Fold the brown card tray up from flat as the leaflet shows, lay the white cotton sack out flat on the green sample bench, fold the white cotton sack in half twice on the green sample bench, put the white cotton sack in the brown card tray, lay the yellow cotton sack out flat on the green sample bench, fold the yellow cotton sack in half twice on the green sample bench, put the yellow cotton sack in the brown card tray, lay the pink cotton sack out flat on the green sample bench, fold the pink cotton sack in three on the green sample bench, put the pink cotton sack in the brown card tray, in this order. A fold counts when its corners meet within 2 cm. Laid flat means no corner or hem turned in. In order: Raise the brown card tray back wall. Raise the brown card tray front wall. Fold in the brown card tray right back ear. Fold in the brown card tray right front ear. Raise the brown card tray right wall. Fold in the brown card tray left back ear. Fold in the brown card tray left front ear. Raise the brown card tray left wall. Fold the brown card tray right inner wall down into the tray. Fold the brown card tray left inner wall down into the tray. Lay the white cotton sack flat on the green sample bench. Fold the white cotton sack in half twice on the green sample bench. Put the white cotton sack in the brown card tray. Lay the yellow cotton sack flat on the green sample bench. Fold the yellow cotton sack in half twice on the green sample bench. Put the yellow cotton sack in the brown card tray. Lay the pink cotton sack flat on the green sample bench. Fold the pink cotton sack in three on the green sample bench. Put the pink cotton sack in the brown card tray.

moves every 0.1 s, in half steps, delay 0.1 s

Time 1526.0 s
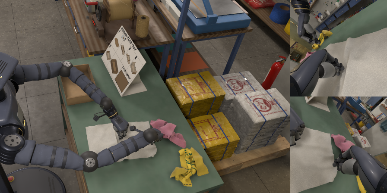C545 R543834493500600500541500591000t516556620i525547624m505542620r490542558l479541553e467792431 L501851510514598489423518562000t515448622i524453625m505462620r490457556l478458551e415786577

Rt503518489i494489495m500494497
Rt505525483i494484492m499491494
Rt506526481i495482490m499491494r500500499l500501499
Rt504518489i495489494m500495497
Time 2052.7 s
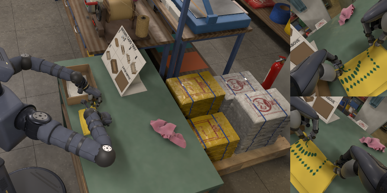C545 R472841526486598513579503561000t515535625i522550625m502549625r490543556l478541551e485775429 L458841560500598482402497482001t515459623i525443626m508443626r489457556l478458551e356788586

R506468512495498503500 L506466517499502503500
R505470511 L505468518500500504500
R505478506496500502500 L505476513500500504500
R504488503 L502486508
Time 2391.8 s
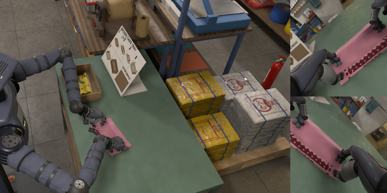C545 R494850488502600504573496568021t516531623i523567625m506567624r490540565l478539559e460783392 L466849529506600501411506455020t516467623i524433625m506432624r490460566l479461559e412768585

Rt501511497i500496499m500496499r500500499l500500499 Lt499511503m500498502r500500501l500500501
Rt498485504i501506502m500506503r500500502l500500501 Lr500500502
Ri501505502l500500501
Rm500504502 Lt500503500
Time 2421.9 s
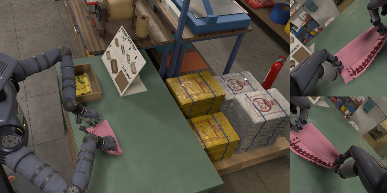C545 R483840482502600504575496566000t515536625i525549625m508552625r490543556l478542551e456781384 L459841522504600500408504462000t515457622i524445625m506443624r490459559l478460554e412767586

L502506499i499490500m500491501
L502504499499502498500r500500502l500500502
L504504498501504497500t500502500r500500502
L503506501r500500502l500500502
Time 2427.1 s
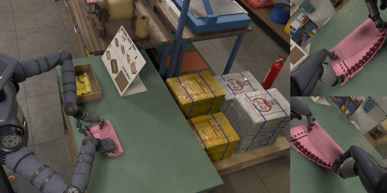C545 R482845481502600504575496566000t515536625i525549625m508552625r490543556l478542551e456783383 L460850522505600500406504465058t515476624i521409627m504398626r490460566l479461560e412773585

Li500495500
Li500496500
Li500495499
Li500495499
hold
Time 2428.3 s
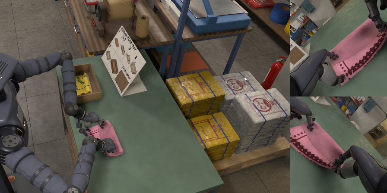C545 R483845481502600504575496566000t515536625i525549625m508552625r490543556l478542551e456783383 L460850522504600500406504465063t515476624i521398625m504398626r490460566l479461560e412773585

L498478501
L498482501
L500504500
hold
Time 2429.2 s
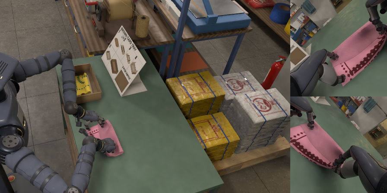C545 R483845481502600504575496566000t515536625i525549625m508552625r490543556l478542551e456783383 L460847522505600500407504465064t516477625i521398625m504398626r490460566l479461560e412772585

L500484500
hold
hold
hold
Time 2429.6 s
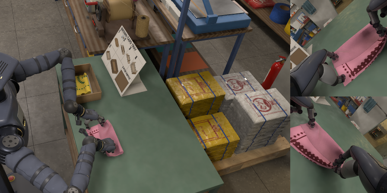C545 R483845481502600504575496566000t515536625i525549625m508552625r490543556l478542551e456783383 L460845522505600500407504465064t516477625i521398625m504398626r490460566l479461560e412771586

Lt499510500i503507500m503508500
L499500498498500501500i503510500m503511500
L499500498498498501500i502510500m502511500
L499500498498498501500i501510500m500512500
L497500499498498501500i500511500m500512500
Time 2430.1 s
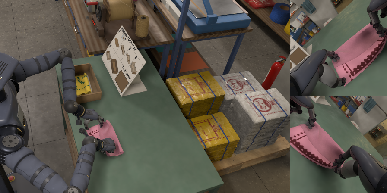C545 R483845481502600504575496566000t515536625i525549625m508552625r490543556l478542551e456783383 L460845521504600499407504464062t515486625i523409626m507409626r490460566l479461560e412771586

L497502499498498501500i500509500m500505500
L497502499498498501500i500503500m500505500
L499504498t501498500i500501500
L499512498498500501500t501485498i500506499m500509498r500499498l500499498
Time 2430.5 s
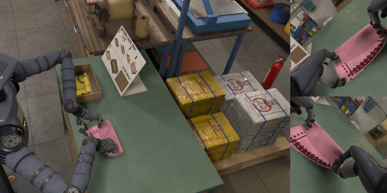C545 R483845481502600504575496566000t515536625i525549625m508552625r490543556l478542551e456783383 L460845521504600498407503463053t515487625i523419626m506419626r490460566l479461560e412771586

L499522498t500495499i500503499m500503499r500499500l500500499
L500524500t500504500i501500500m500498500r500500501l500500501e503510496
L500518500i500497500m500496501l500500501e503506496
L500510500e503502496
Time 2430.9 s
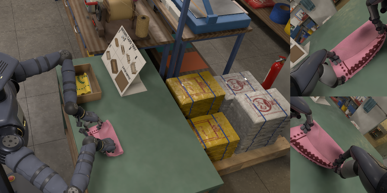C545 R483845481502600504575496566000t515536625i525549625m508552625r490543556l478542551e456783383 L460849521503600497407502463047t515483624i524421625m506422625r490460566l479461560e412773585

Lt500502500e500504500
hold
hold
hold
hold
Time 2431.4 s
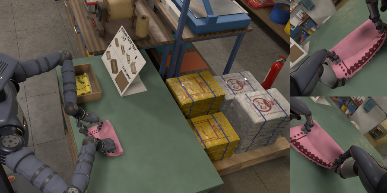C545 R483845481502600504575496566000t515536625i525549625m508552625r490543556l478542551e456783383 L460850521503600497407502463051t515486624i523420625m506420625r490460566l479461560e412774585

L500504500
L500508500
L499510498
L497512499
hold
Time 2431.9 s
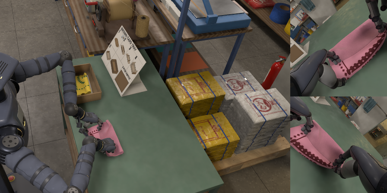C545 R482845481502600504575496566000t515536625i525549625m508552625r490543556l478542551e456783383 L460851521504600497407502463051t515486624i523420625m506421625r490460566l479461560e412775585

hold
Li500501501
hold
Lm500499501
Li501501500
Lt501495500i500506499m500505500
L497510499
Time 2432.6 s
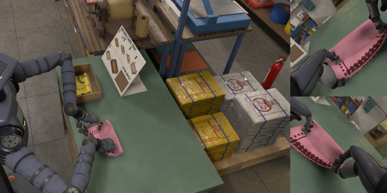C545 R482845481502600504575496566000t515536625i525549625m508552625r490543556l478542551e456783383 L460851521504600497407503463051t515486624i524421626m506421625r490460566l479461560e412775585

L496510500i500505500m500505500
L496510500t500496500i500504500m500505500
L496510500t500496500i500504500m500504500
L496510500i500505500m500504500
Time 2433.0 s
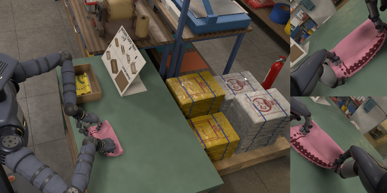C545 R482845481502600504575496566000t515536625i525549625m508552625r490543556l478542551e456783383 L459851520504600497407503463041t515482624i524426625m506427625r490460566l479461560e412775585

L496510500t500496500i500505500m500504500
L496510500t500496500i500505500m500504500
L495510498t500496500i500505500m500504500
L493510499t500496500i500505500m500504500
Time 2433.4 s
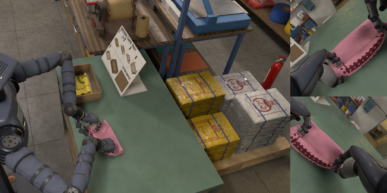C545 R482845481502600504575496566000t515536625i525549625m508552625r490543556l478542551e456783383 L459851520504600497407503463032t515478624i524430625m506432625r490460566l479461560e412775585

Li500505500m500504501
L496512500t501496501i500505500m500504501
L496512500i500505500m500504500
L493510499t500496500i500505500m500505500
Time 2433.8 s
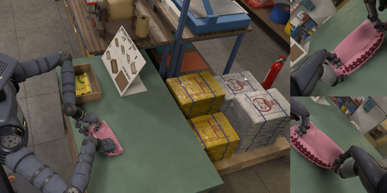C545 R482845481502600504575496566000t515536625i525549625m508552625r490543556l478542551e456783383 L458851520504600497407503463023t515475624i524435626m507438625r490460566l479461560e412775585

Lt500494500i500506500m500505500
L496510500t500494500i500506500
Li500506500m500504501
L496512500t500494499i500507499m500505500
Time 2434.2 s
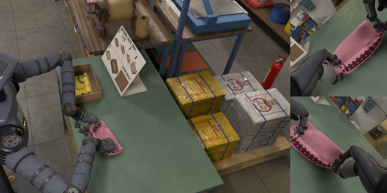C545 R482845481502600504575496566000t515536625i525549625m508552625r490543556l478542551e456783383 L458850520504600497407503463013t515470625i524441626m507443625r490460566l479461560e412775585

Lt500493499i500507499m500505500
L496510500t500497499i500507499m500501499
Li499506500
Li499506499
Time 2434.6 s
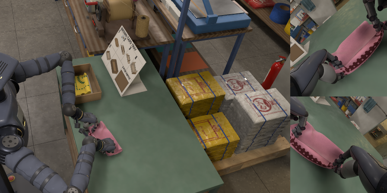C545 R482845481502600504575496566000t515536625i525549625m508552625r490543556l478542551e456783383 L457850520504600497407503463009t515469625i525447626m507445625r490460566l479461560e412775585

Lt500494499i499502499m499502500
Lt501490498i499503498m499504499r500500498l500500499
Lt501486496i498505497m499505498r500500497l501500497
Lt501486496m500505498r500500497
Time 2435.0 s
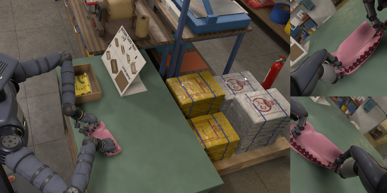C545 R482845481502600504575496566000t515536625i525549625m508552625r490543556l478542551e456783383 L457851519504600497407502463005t515467625i524448625m506446625r490460565l478461559e412775585

Lr500500497l501499497
Lr500500497
L498508501501500502500t501482494i498508497m499507497r500500497l500500498
Lt502477491i497510496m499509495r500500497l500500498
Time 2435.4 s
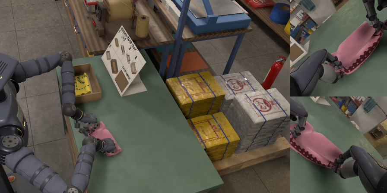C545 R482845481502600504575496566000t515536625i525549625m508552625r490543556l478542551e456783383 L457851519504600497407502463004t516466624i524449625m506446625r490460562l479460556e412775585

R500498500 L500504500i497511496m499510495l500500498
R500496500 L500498500t502477491r500499497l500499498
R501490502 L499482503l500499498
R501480502 L501458502i497511495l500499498
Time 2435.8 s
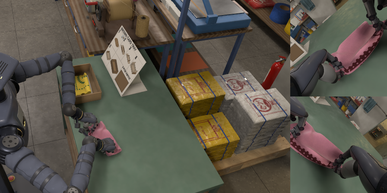C545 R482844481502600504575496566000t515536625i525549625m508552625r490543556l478542551e456783383 L457850519503600497407502463002t516465624i524449625m506448624r490459558l479459553e412775585

R500474500 L500450500t502477491r500499499
R499478498e499494498 L499458498m499509496l500499499e499470503
R500486500e501494502 L499474498r499499499
R500494500e501496502 L500488500r499499499
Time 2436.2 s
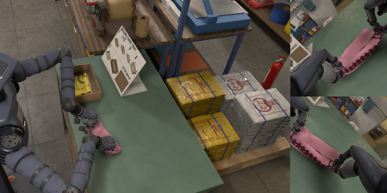C545 R482839481502600504575496566000t515536625i525549625m508552625r490543556l478542551e456781383 L457841519503600497407502463002t516465624i523449625m505448624r490458557l478458551e411770586

Re501496502
Lt502476491r500499499
hold
hold
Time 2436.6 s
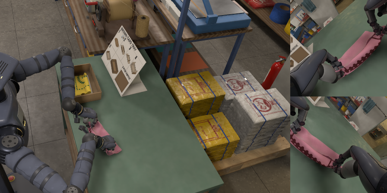C545 R483839481502600504575496566000t515536625i525549625m508552625r490543556l478542551e456780383 L457840520503600497407502463002t516465624i523449625m505448624r490458556l478458551e411768586

Li497512495
R500490500499500503500 L503490501498500501500
R499472498498502505500 L506472504497502504500m500510495
R501450497497504508500 L511450508496506506500
R501428497496506513500 L512428510494508510500
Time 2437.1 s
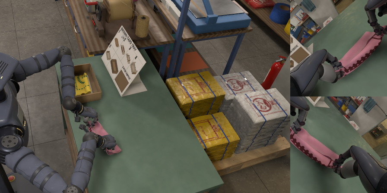C545 R483836481500600503576498565000t515536625i525549625m508552625r490543556l478542551e456779383 L458837520502600496407500463002t515465624i522449626m505448624r490457556l478458551e411767587

R497416495496508513500 L511416508492510511500e474448520
R489414492495510512500 L505414506494510510500e476446514
R482414491497510511500 L499414503495510507500e478452509
R475414490497510508500 L494414496496512506500
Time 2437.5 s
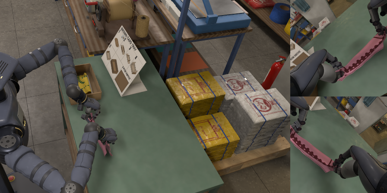C545 R481819480491600501580507560000t515536625i525549625m508552625r490543556l478542551e457771384 L460820522494600492405492470002t516465624i522449626m505448624r490457556l478458551e406757591

R475426490496508506500 L491424496498510505500
R480444492497506504500 L492442497498506505500
R489466497499504503500 L496464500499504503500
R497486499
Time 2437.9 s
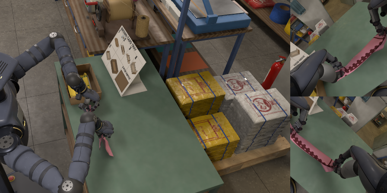C545 R477805478487599500582511556000t515536625i525549625m508552625r490543556l478542551e457765384 L458806521490599491404488476002t516465624i522449626m505448624r490457556l478458551e402749592

hold
hold
hold
hold
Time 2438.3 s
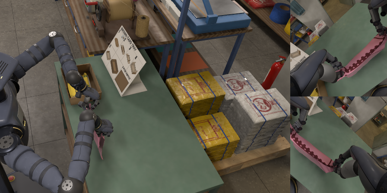C545 R476802478486599500583512554000t515536625i525549625m508552625r490543556l478542551e457764384 L458803521489599491403487477002t516465624i522449626m505449624r490457556l478458551e401748592

hold
hold
hold
hold
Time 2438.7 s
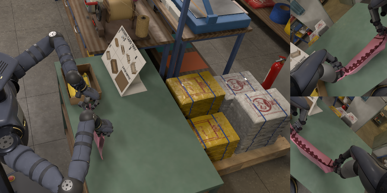C545 R476802478486599500583512554000t515536625i525549625m508552625r490543556l478542551e457764384 L458803521489599491403487477002t516465624i522449626m505449624r490457556l478458551e402749592

hold
hold
hold
hold
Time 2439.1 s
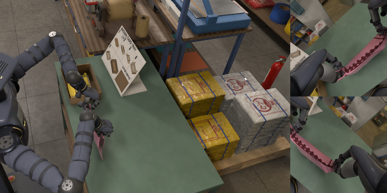C545 R476802478486599500583512554000t515536625i525549625m508552625r490543556l478542551e457764384 L458803521489599491403487477002t516465624i522449626m505449624r490457556l478458551e402749592

hold
hold
hold
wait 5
R491480500498502501500e500480504 L494480501499502503500
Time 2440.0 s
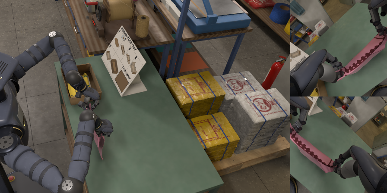C545 R476802478486599500583512554000t515536625i525549625m508552625r490543556l478542551e457764384 L458803521489599491403487477002t516465624i522449626m505449624r490457556l478458551e402749592

R482458500497504504500 L487458502497502504500
R470436499496504506500 L477436503496504506500
R458426497497504511500 L464426500497506511500
R438436493494502514500 L445436494494504514500e474466506
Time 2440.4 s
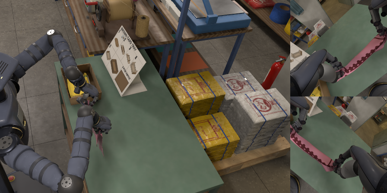C545 R472794477483599499584515552000t515536625i525549625m508552625r490543556l478542551e457759385 L455795521486598489403484479002t516465624i522449626m505449624r490457556l478458551e399745593

R425454489493502517500 L429454489493502517500
R414474485492500520500 L416472485493500522500
R410488483489500523500 L410486483492500524500
R410500481489500526500 L410500481490500525500
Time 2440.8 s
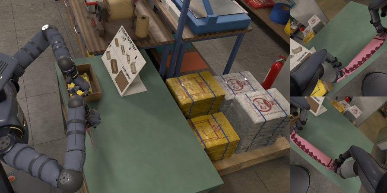C545 R456783475472596495582527550000t515536625i525549625m508552625r490543556l478542551e457753387 L440784519474595485406472482002t516465624i522449626m505449624r490457556l478458551e394740595

R412510482490500525500e498490501 L411510480490500525500
R427512485491500522500e498492501 L427510484491500522500
R447508489493500517500 L447508489493500517500
R472504494 L472506494
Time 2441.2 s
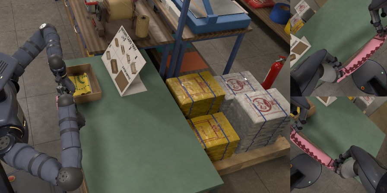C545 R439783472458590489577542548000t515536625i525549625m508552625r490543556l478542551e457750388 L423784515460589480411457484001t516465624i522449626m505449624r490457556l478458551e391740597

hold
hold
hold
hold
